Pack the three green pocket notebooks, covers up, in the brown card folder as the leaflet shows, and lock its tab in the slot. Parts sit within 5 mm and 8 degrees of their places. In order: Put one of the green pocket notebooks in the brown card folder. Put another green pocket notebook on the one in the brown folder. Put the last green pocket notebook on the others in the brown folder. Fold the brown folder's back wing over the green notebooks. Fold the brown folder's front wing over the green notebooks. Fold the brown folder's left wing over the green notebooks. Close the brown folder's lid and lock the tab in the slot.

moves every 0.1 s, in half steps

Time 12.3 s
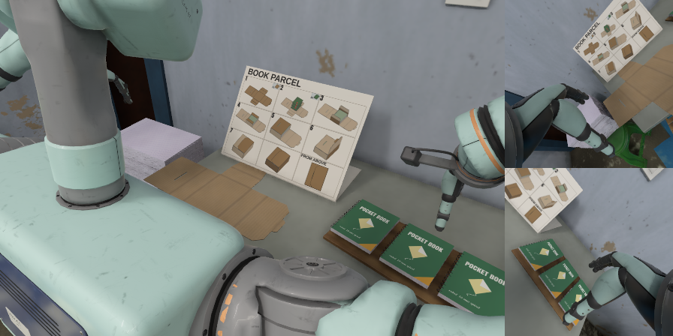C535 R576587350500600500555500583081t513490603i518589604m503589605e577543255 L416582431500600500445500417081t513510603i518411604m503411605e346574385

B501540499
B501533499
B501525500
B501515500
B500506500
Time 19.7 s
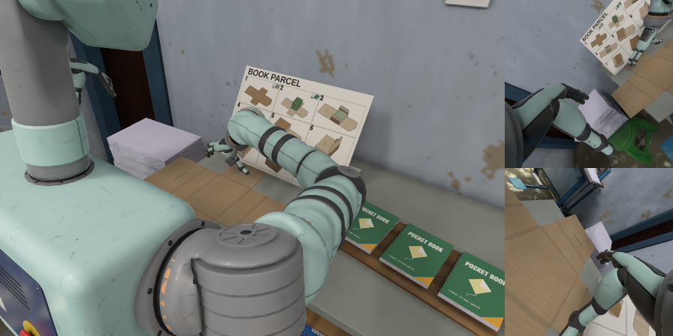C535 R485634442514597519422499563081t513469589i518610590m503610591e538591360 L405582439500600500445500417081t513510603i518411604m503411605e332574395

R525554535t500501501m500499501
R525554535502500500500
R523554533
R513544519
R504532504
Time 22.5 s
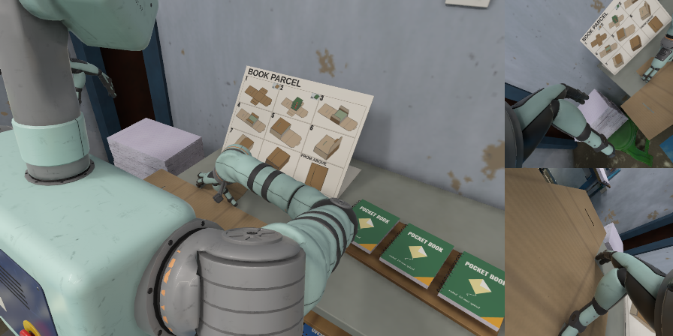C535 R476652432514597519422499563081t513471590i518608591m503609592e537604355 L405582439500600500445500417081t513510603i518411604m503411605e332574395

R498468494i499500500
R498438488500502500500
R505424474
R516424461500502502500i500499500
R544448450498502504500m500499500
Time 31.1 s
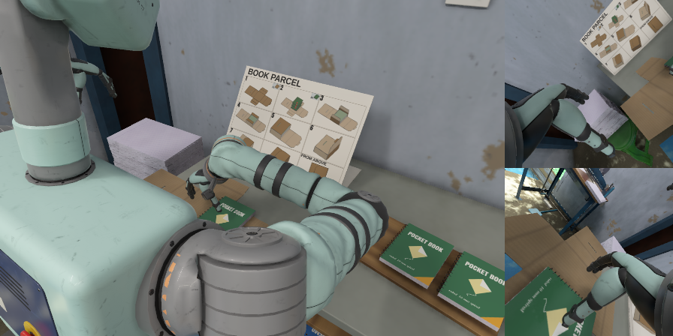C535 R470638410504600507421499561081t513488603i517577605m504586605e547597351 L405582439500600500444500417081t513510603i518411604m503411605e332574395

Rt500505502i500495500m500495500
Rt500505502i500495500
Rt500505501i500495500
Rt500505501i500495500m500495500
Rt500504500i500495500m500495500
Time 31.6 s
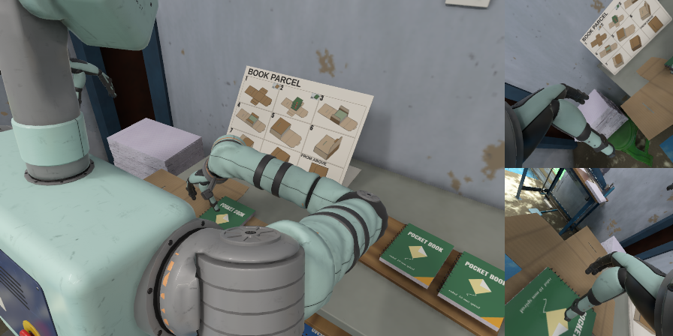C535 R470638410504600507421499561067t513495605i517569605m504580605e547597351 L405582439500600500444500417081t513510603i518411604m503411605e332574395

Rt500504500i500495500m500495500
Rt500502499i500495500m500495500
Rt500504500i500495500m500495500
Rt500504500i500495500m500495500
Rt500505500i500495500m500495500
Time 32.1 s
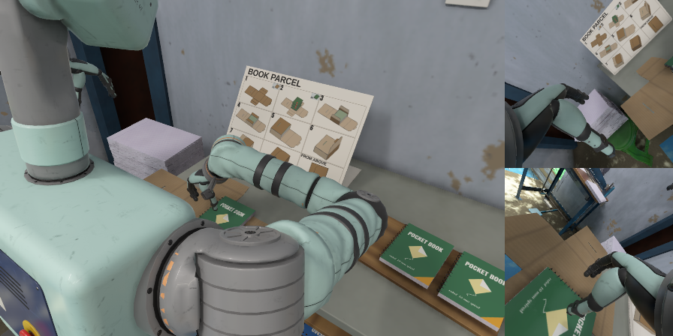C535 R470638410504600507421499561054t513501605i517562605m504572605e547597351 L405582439500600500445500417081t513510603i518411604m503411605e332574395

Rt500504500i500495500m500495500
Rt500504500i500495500m500495500
Rt500504500i500495500m500495500
Rt500505500i500495500m500495500
Rt500505500i500495500m500495500
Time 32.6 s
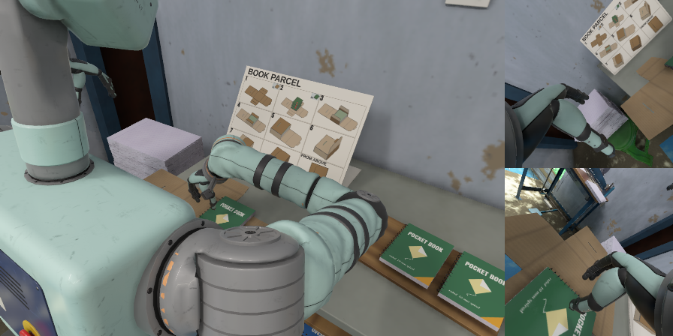C535 R470638410504600507421499561040t513507605i517555605m504565605e547597351 L405582439500600500444500417081t513510603i518411604m503411605e332574395

Rt500505500i500495500m500495500
Rt500505500i500495500m500495500
Rt500506500i500495500m500495500
Rt500506500i500494500m500495500
Rt500506500i501494500m500495500
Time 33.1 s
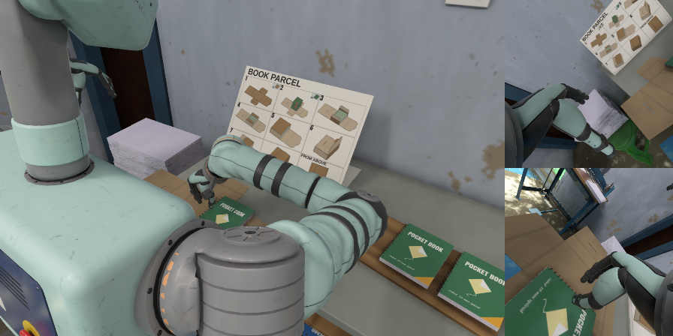C535 R470638410504600507421499561025t513515605i517547606m504558605e547597351 L405582439500600500444500417081t513510603i518411604m503411605e332574395

Rt500506500i500494500m500495500
Rt500506500i500495500m500495500
Rt500506500m500495500
Rt500506500m500495500
Rt500506500m500495500
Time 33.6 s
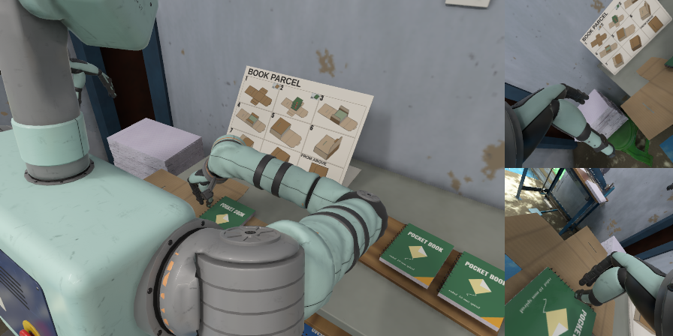C535 R470638410504600507421499561011t513523605i517542605m504550605e547597351 L405582439500600500445500417081t513510603i518411604m503411605e332574395

Rt500506500m500495500
Rt500506500m500495500
Rt500506500m500495500
R504498496t500498500i500511500m500506500
R510502494t500495500i500512500m500509500
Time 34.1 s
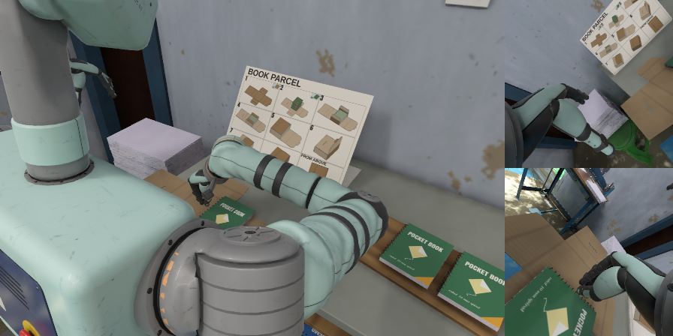C535 R470638410504600507421499561002t513529605i517543605m504545605e547597351 L405582439500600500444500417081t513510603i518411604m503411605e332574395

R514502493t499498500i500508500m500506500
R514502491500498500500t500495500i500508500m500507500
R514504491t500498500i500504500m500503500
R516504491t500492500i500508500m500508500
R516502491502498500500t500498500i500502500m500502500
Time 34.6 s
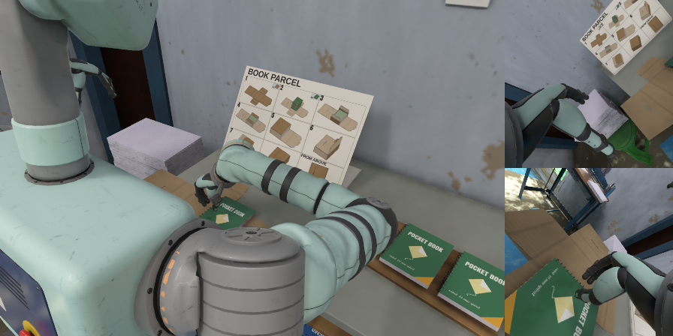C535 R474640408504600507420499560023t513522605i518557605m504557605e550598348 L405582439500600500444500417081t513510603i518411604m503411605e332574395

R514502491t500493500i500507500m500506500
R514504491t500498500i500502500m500502500
R514504491t500492500i500508500m500507500
R514504493500498500500t500498500i500502500m500502500
R516504493t500493500i500507500m500507500
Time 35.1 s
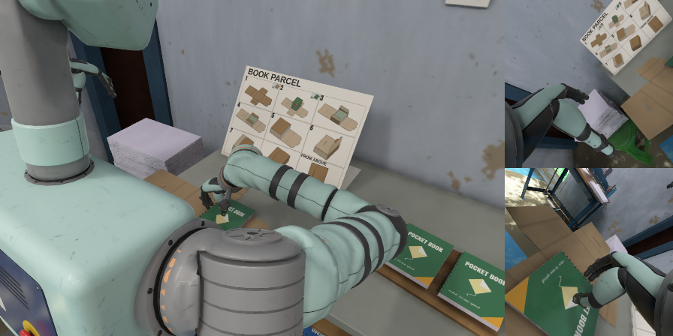C535 R478641407504600508419498559035t513516605i518563605m504563605e553599344 L405582439500600500444500417081t513510603i518411604m503411605e332574395

R514506493t500498500i500501500m500502500
R512508490t500493500i500507500m500507500
R510518492t500489500i500510500m500510500
R506532496t500484500i500516500m500515500
R502536496t500482499i500518500m500518500
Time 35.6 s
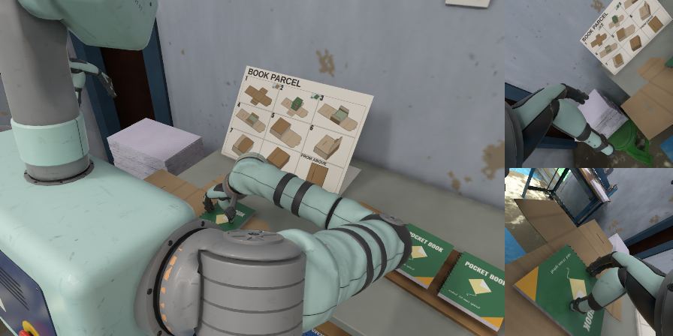C535 R480645406504600508419498559060t511505605i518578606m504577606e554601342 L405582439500600500445500417081t513510603i518411604m503411605e332574395

R504540496t501479496i500518497m500519498
R508546496t503472491i500517494m500518495
R516550497t505465483i500517490m500518491
R510500502500500502500t509475491i500496501m500495501
Rt510499501i500488504m500488503
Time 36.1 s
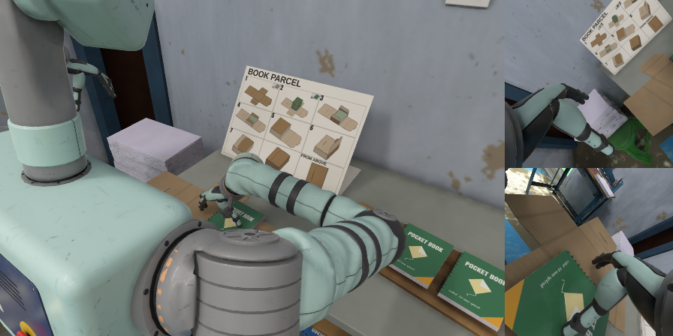C535 R480646406507600506419502559081t513477596i518595600m504595602e553601343 L405582440500600500444500417081t513510603i518411604m503411605e332573395

Rt503510506m500486505
Rt500516507i500493503
Rt498514505
R498492498t499502501i500506499m500507500
R502486498t499495498i500509497m500510498
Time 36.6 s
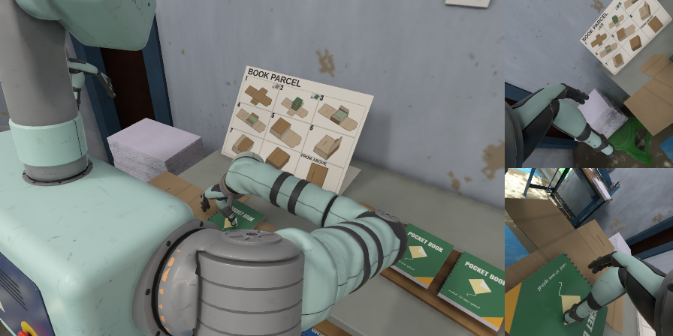C535 R480646406505600507419500559081t513490603i518588604m504588605e553601343 L404582439500600500444500417081t513510603i518411604m503411605e332574395

R508480494500502502500t499495498i500506498m500508499 L504498498
R519484487502506504500t500492495i500508495m500509495
R525490481504508504500t501489493i500511492m500512492
R523496479t498488493i500512492m500512492
R519502483t498492495
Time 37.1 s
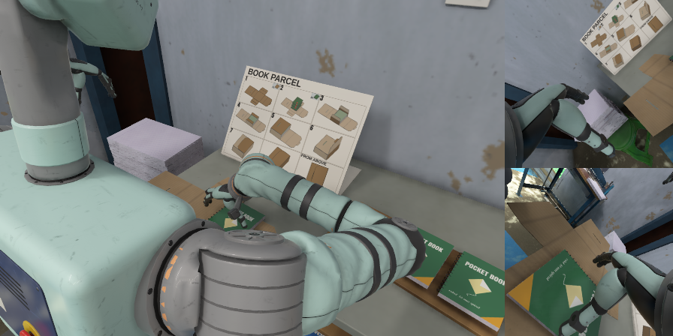C535 R485643402503600509422497562081t513476596i518602596m503604597e557600338 L405582439500600500444500417081t513510603i518411604m503411605e332574395

R512508488t500496497i500505497
R506508492t501498498m500501499
R502502496500502500500
hold
hold
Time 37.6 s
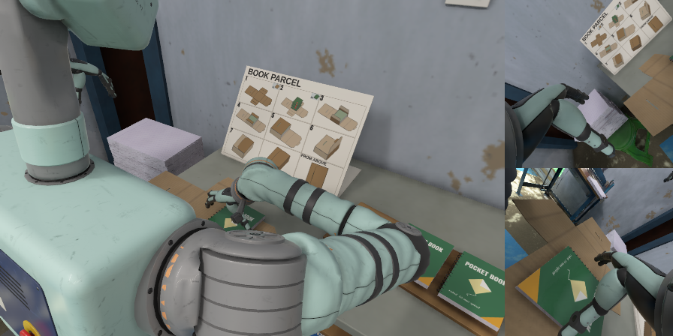C535 R486645401504600509422497563081t513473593i518606594m503606595e558601336 L405582439500600500445500417081t513510603i518411604m503411605e332574395

R500512498
R500524498
R500522498
R502518498
R502512498
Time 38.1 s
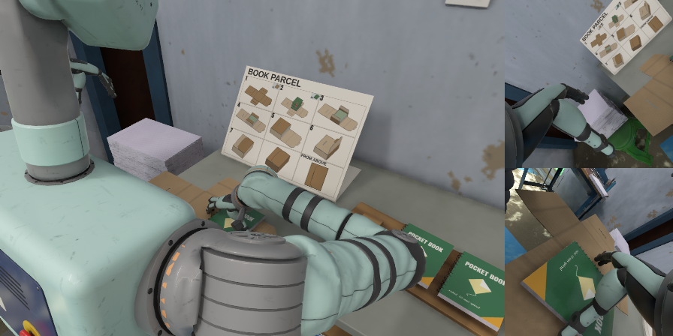C535 R486651402504600509422497563081t513473593i518606594m503606595e557604335 L405582439500600500444500417081t513510603i518411604m503411605e332574395

R500506498
R500504498
R500504498
Rt500501501
R500502498
hold
R500502498
R500500498t500501501
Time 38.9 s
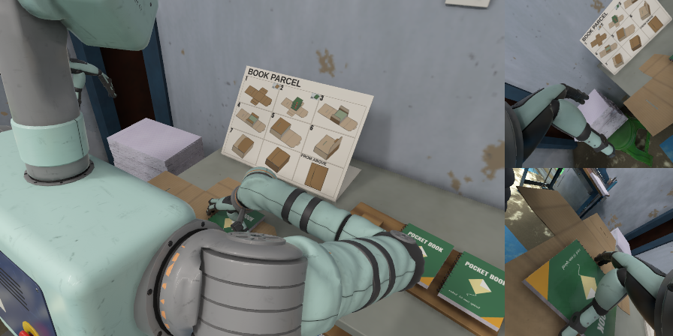C535 R486651402504600508422498563081t512473593i518606594m503606595e557604335 L405582439500600500444500417081t513510603i518411604m503411605e332574395

R500492500
R502486500
R502486500
hold
hold
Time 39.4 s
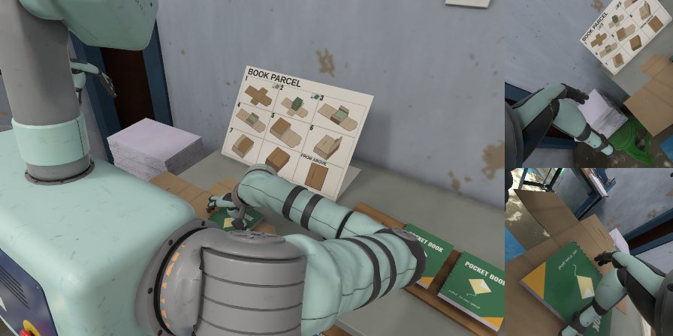C535 R486649402504600509422497563081t512474594i518606594m503606595e557603335 L405582439500600500445500417081t513510603i518411604m503411605e332574395

Rt500502501i500495503m500497502
Rt500505503i500493505m500495504
Rm500495504
Ri500494504m500495504
Rt500498499i500498501m500494504
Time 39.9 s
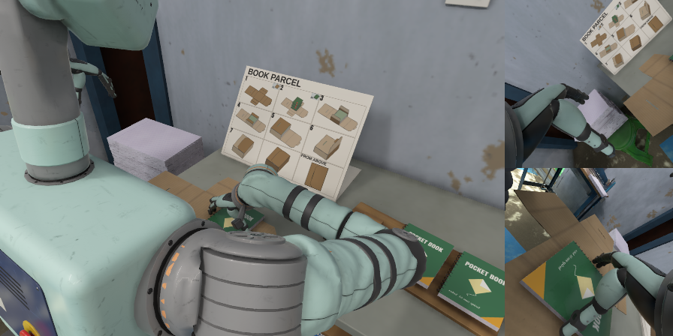C535 R486649402504600509422497563081t512477596i518600598m504600600e557603335 L405582439500600500444500417081t513510603i518411604m503411605e332574395

Rt500497498m500494503
Rt500501500i500495502m500498500
Rt501509504i500492503m500499499
Rt501514507i500488505m500496501
Rt500514506i500487504m500493501
Rt500513506i499485506m500491503
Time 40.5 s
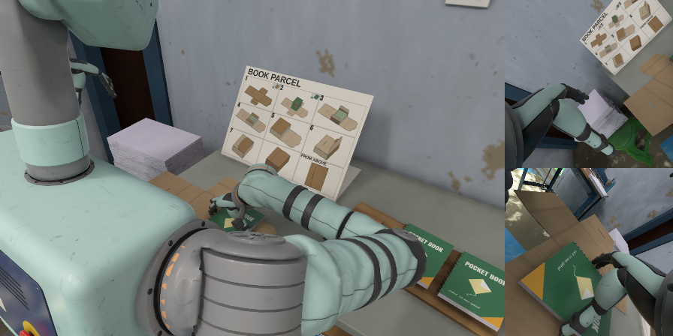C535 R486649402504600509422497563081t513478597i518597599m504598601e557603335 L405582439500600500444500417081t513510603i518411604m503411605e332574395

R500498498m500491502
R500494498t499513505
R498488498i500486505
R484474503500498500500
R465466513
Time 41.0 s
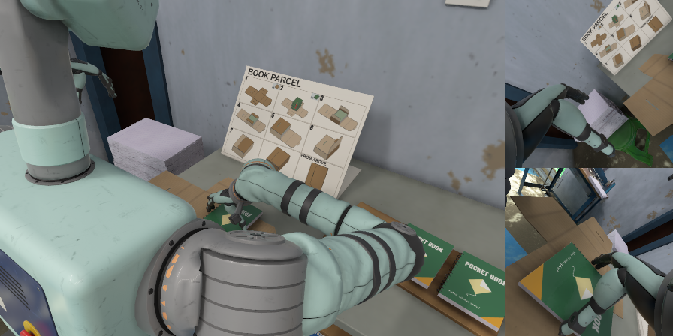C535 R484646403504600508422498562081t513479598i518597600m503597601e557602337 L405582439500600500445500417081t513510603i518411604m503411605e332574395

R447476522502496500500
R433488527t498511504m500491502
R427496529500496500500
R431496525
R457496512502498500500
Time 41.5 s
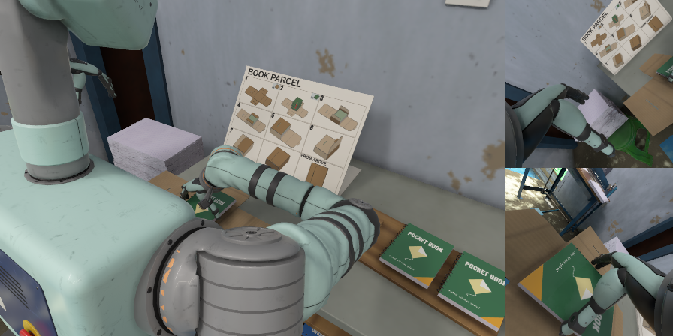C535 R466644411504600508420498560081t513479598i518597600m503598601e544601351 L405582440500600500445500417081t513510603i518411604m503411605e332574395

hold
R500496498
Rt499510504m500490503
R500498498
R496502498
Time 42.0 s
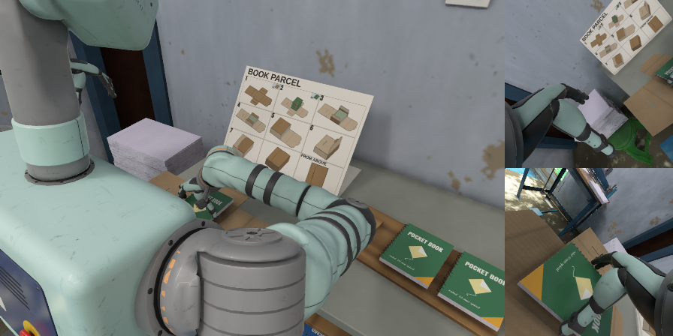C535 R465644411504600509420497560081t513479598i518597600m503597601e543602352 L405582439500600500444500417081t513510603i518411604m503411605e332574395

R494506496502500500500t498509503
R496510496
R498512496
R500510498
R502508498
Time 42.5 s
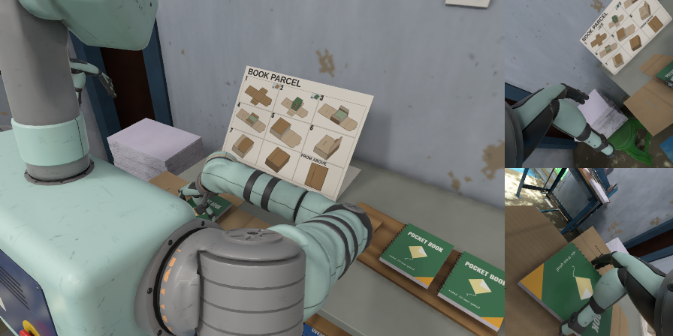C535 R464648411503599510420497560081t513479598i518597600m504597602e542604351 L405582439500600500444500417081t513510603i518411604m503411605e332574395

hold
R500500496t498506503i500489504m501492502
Rt499502501i500496502m500497501
R500496498t500499500i500501500m500501500
Rt499499499i500502499m500502499
Rt501498498i500501498m500502498
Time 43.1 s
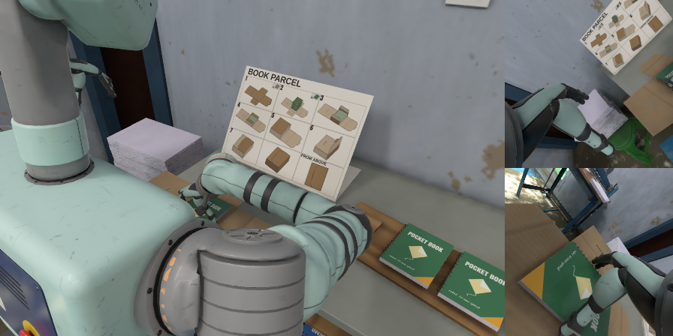C535 R465649411504599510420497560081t513478597i518600599m504599601e542605351 L405582439500600500445500417081t513510603i518411604m503411605e332574395

Rt499498498i500502498m500502498
Rt500495496i500507495m500506495
Ri500507494m500506494
Rt500498498i500504496m500505496
hold
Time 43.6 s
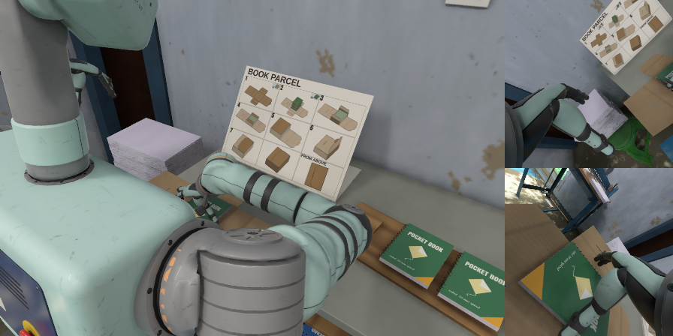C535 R465648411504599510420497560081t513472593i518605594m504605595e542605351 L405582439500600500444500417081t513510603i518411604m503411605e332574395

hold
hold
R504454496
R514416495498502500500m500499500
R543424484i499500501
